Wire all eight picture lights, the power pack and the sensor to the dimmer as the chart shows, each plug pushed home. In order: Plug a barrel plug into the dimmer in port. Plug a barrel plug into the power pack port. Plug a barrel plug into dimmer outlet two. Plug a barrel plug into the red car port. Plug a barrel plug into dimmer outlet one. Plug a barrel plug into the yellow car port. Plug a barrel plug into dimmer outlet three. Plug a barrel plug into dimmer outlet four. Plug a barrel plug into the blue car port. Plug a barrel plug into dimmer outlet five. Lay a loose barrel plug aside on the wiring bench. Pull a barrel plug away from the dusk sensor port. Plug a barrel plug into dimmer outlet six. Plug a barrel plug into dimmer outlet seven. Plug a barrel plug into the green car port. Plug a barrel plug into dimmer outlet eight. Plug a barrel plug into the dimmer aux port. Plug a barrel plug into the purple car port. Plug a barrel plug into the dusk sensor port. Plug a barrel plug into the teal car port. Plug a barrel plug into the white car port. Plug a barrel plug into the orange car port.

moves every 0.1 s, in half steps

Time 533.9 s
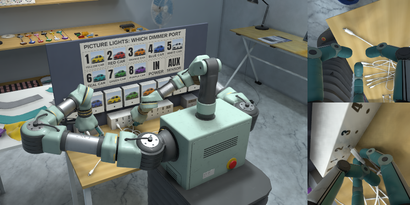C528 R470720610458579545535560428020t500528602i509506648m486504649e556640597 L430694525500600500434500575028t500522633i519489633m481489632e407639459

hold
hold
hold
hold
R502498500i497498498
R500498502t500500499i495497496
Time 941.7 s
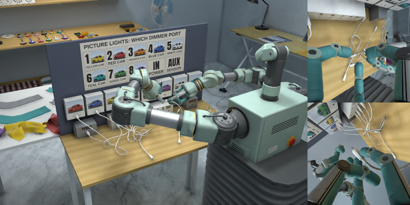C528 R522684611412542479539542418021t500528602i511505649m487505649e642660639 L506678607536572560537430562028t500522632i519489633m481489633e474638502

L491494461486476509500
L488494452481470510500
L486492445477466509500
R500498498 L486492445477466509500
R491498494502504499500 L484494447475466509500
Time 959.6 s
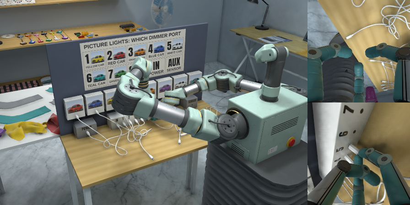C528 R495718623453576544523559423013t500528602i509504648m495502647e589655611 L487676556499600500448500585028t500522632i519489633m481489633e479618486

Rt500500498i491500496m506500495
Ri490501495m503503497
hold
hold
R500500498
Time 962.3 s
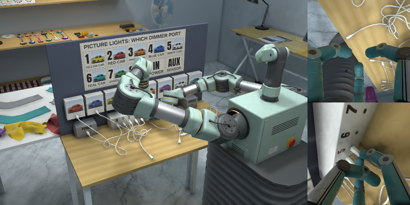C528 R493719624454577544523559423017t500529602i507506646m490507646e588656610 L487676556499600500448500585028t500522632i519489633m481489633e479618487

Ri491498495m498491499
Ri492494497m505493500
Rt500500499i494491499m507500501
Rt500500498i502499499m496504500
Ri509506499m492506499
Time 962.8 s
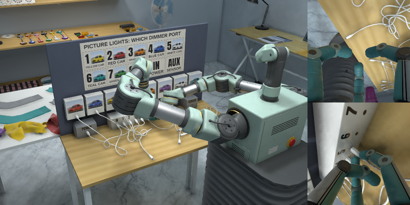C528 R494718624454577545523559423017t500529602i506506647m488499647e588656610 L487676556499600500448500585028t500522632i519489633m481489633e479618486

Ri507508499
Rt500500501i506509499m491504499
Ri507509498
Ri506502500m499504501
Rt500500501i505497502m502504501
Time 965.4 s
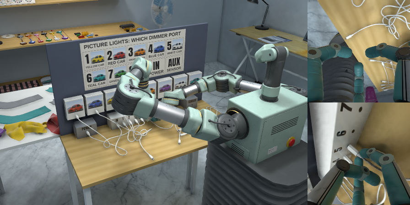C528 R494719622454576545523559423018t500529603i510505647m490505648e589656611 L487676556500600500448500585028t500522632i519489633m481489633e479618486

Ri494497498m512493494
Ri491497497m513493493
Ri489497496m513493492
Rt500500499i486497494m513495491
Rt500499498i484498493m512496492
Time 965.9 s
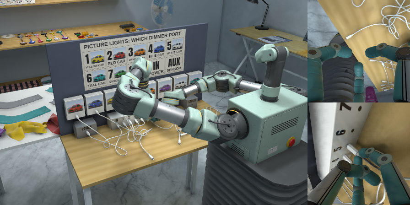C528 R494719622454577544523559423015t500529602i509503648m492503647e589656610 L487676556499600500448500585028t500522632i519489633m481489633e479618486

hold
hold
R501496504
R499496506
R498496508
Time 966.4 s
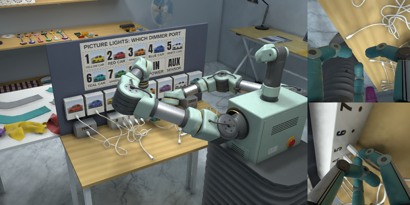C528 R494719622454577544523559423015t500528601i507504647m491504647e589656610 L487676556499600500448500585028t500522632i519489633m481489633e479618486

R498498508
R500498510
R499498512
R499496512
Ri500498499m504499499
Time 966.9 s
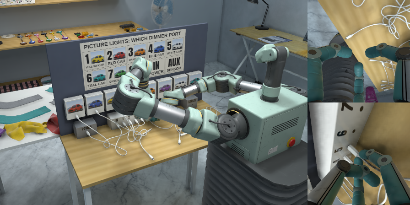C528 R494719623454577544524559423016t500528601i507506648m490505647e588657610 L487676556499600500448500585028t500522632i519489633m481489633e479618487

Ri501496498m507498499
Ri500494496m509497497
Ri497493495m512495496
Rt500501501i494493495m512494494
Rt500501502i490494495m512493493
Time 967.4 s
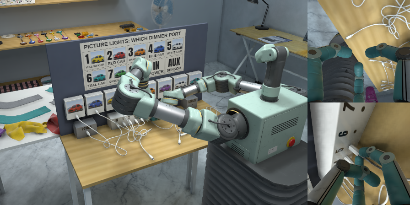C528 R493719623453577544523559423016t500528601i512502646m494505647e588657610 L487676556499600500448500585028t500522632i519489633m481489633e479618487

hold
hold
Ri494503500m499500499
Rt500500499i491505500m498501499
Rt500499498i487507499m498500498
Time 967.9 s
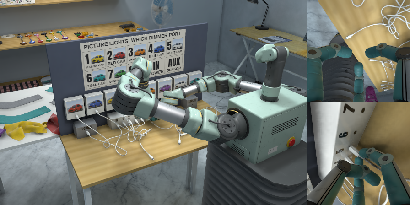C528 R494719624454577544523559423018t500529602i508505647m490506648e588657610 L487676556499600500448500585028t500522632i519489633m481489633e479618487

R501498504i486506498m501498497
R497498503i487503497m506495496
Ri489500496m512491494
R494498501
hold
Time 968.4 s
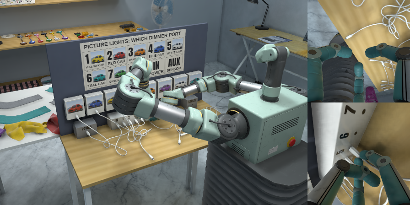C528 R493719624454577545523559423017t500528601i506507649m489506647e588657610 L487676556499600500448500585028t500522632i519489633m481489633e479618486

hold
Rt500501502i503495498
Ri507494498
Rt500501500i509494498
Ri504493497
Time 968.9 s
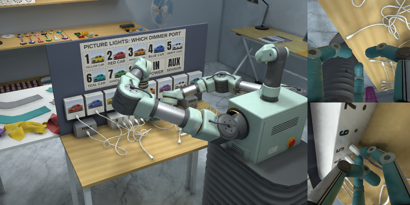C528 R493719623454577544524559423017t500529602i514504647m495503645e588657609 L486676556500600500448500585028t500522632i519489633m481489633e479618486

Ri497494496
Ri489495496
hold
hold
Rt500500501i492502500
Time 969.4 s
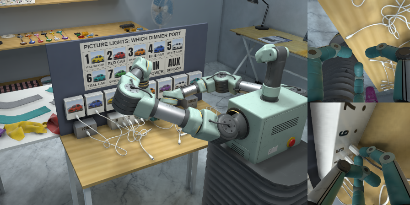C528 R493719623454577544523559423016t500529601i512503647m494502645e588657609 L487676556499600500448500585028t500522632i519489633m481489633e479618487

Ri488503499
R500496508i485504498
R500496508i483502496
R500494508t500499499i482499493
Ri482496490
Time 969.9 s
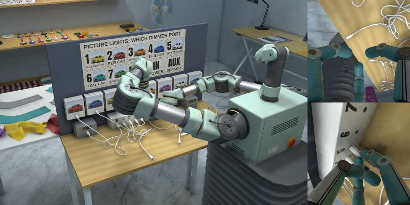C528 R493719624454577544523559423017t500528602i506508649m490505647e588657609 L487676556499600500448500585028t500522632i519489633m481489633e479618487

hold
hold
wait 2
R500498508
hold
R500498510
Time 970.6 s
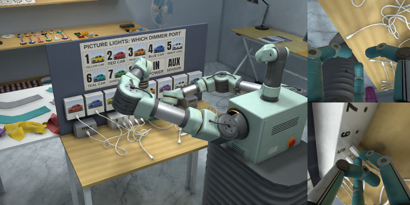C528 R493719624454577544524559423016t500528601i505507648m489504647e588657609 L487676556499600500448500585028t500522632i519489633m481489633e479618487

hold
hold
R500498510t500500499i504494498
Ri506491497
Ri508489497
Rt500500501i503488495
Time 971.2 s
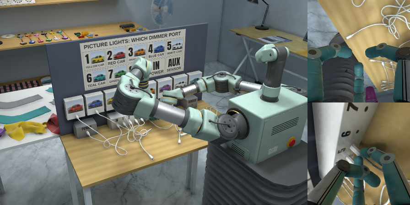C528 R492719624454577544524559423016t500528600i513505647m494503645e588657609 L487676556500600500448500585028t500522632i519489633m481489633e479618487

Ri496488495
Rt500501502i487493496
Ri490511502
Ri487511502
R502500509i502512502m492505501
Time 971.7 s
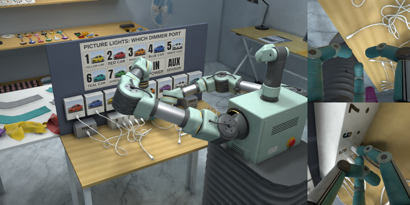C528 R493718624453577544523559423017t500529602i511499647m493506646e588657609 L487676556499600500448500585028t500522632i519489633m481489633e479618487

Rt500500499i508506500m491504500
Rt500499498i511501499m490503499
Ri515494498m489502499
Ri511498498m490504499
Rt500500501i502504499m496502501
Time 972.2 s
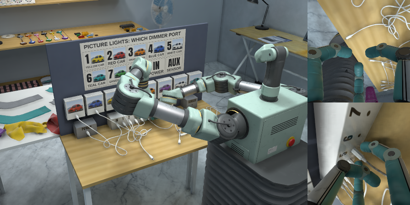C528 R492719625454577545523559423033t500528600i524498645m481510644e588657609 L486677556500600500448500585028t500522632i519489633m481489633e479618486

Ri496509501m500501502
Rt500501502i494509502m503499502
hold
Ri497503500
hold
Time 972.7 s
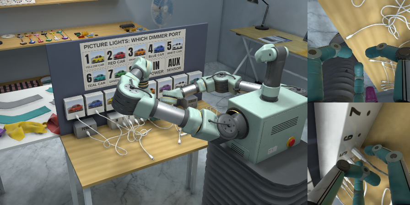C528 R492719625454576545523559423032t500529603i519510646m481511647e588657609 L486676556500600500448500585028t500522632i519489633m481489633e479618486

Ri499501500
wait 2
R507486497
R512474494
R521454490
R531442489e518450519
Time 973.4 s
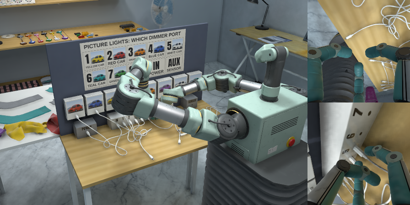C528 R494715624453576545523559423032t500529603i519510647m481511647e589654611 L486676556500600500448500585028t500522632i519489633m481489633e479618486

R552430489498498500500
R575428495496498499500
R594432503492496498500
R604442510490496498500
R609450517488496497500
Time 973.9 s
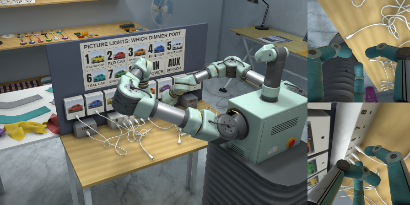C528 R510701624453578541525557421032t500529603i518510647m481511647e603640622 L487676556500600500448500585028t500522632i519489633m481489633e479618486

R610454519488496497500
R610456519486494497500
R611458517486494497500
R611454517486494497500
R611452517487494495500
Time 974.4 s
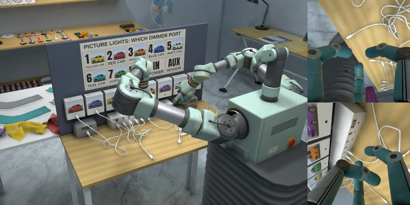C528 R534692628453582532529548417032t500529603i518510647m481511647e628633633 L487676556500600500448500585028t500522632i519489633m481489633e479618486

R609446517485492494500e612472522
R607446515484492496500
R607444515484492496500
R606448512484492496500
R592452511485492494500
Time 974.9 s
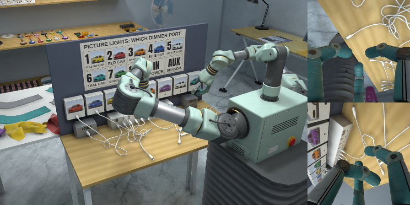C528 R558680632454587519535538415032t500529603i518510647m482511647e654628637 L487676556500600500448500585028t500522632i519489633m481489633e479618486

R574462509486494497500
R544476506
R520488503496498499500
hold
hold
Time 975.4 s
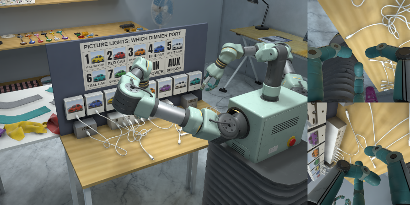C528 R568675633455588513539532414032t500529603i518510647m482511647e664627636 L487676556499600500448500585028t500522632i519489633m481489633e479618486

hold
hold
hold
L516500504500492500500
L530506511500482500500
L549514520500472500500
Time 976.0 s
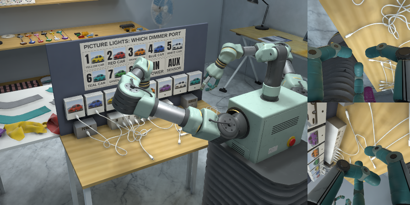C528 R568675633455588513539532414032t500529603i518510647m482511647e664627636 L489677557500600500444500583028t500522632i519489633m481489633e479618487

L560520524500464500500
L566526526500460500500
L568532526500460500500
L570540524500460500500
L570546524502460500500
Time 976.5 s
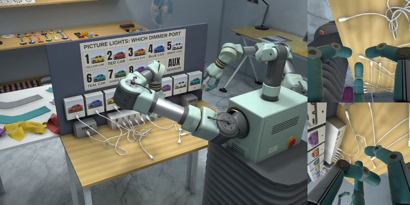C528 R568675633455588512539532414032t500529603i518510647m482511647e664627636 L503684563499600499422500563028t500522632i519489633m481489633e478619498

L570554526502460500500
L570560526502460499500e505522569
L570568526500460498500
L570574526500460500500
L568578526500462500500
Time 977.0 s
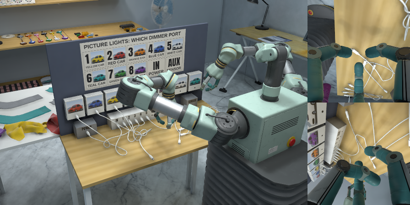C528 R568675633455588512539532414032t500529603i518510647m482511647e664627636 L518698570499600499407500536028t500522632i519489633m481489633e479624514

L564582523502464500500
L561588520502468499500
L556590517502472499500
L544580514500480498500
L533564510500486500500
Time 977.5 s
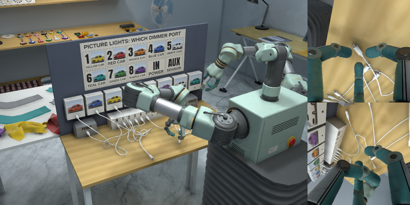C528 R568675633455588512539532414032t500529603i518510647m482511647e664627636 L531718575500600499401500513028t500522632i519489633m481489633e482638530

L519538505
L508516500502496500500
hold
hold
L500498498
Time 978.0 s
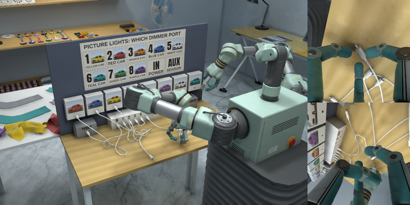C528 R568675633455588512539532414032t500529603i518510647m482511647e664627636 L533723575500600500400500509028t500522632i519489633m481489633e483642533

hold
hold
L500498500
L498498500
hold
hold
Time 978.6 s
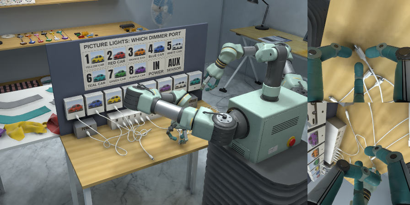C528 R568675633455588512539532414032t500529603i518510647m482511647e664627636 L533724576500600500400500510028t500522632i519489633m481489633e483642533

hold
L504508499
L508520502
L508524502
L504520501
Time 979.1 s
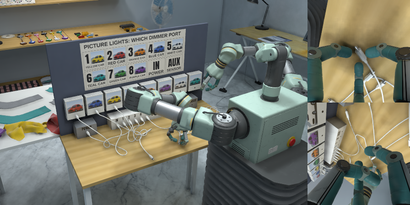C528 R568675633455588512539532414032t500529603i518510647m482511647e664627636 L534727576500600499400500510028t500522632i519489633m481489633e483644534

L500512498
L501506496
hold
L502500499
Le503494505
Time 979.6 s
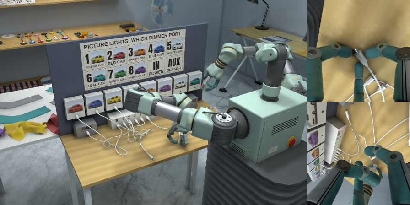C528 R568675633455588512539532414032t500529603i518510647m482511647e664627636 L534729576500600500400500510028t500522632i519489633m481489633e483645534

hold
L500498498
hold
Lm500499500
hold
